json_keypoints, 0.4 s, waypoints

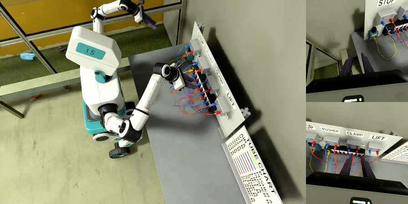R 534 -208 1188, 67 1 -75, 2 -100 1, 33. L 461 360 1099, 66 -10 -74, -15 -99 0, 34. Base. Camera 226 -708 2109, 8 44 -90, 97 -24 -3
{"right": {"points": [453.7, -208.7, 1277.6, 533.2, -181.3, 1187.9, 534.0, -234.7, 1188.2]}, "left": {"points": [381.3, 371.6, 1187.9, 456.6, 333.4, 1098.6, 464.5, 386.6, 1098.6]}, "base": [0.0, 0.0, 0.000]}

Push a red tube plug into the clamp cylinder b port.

{"done": true}
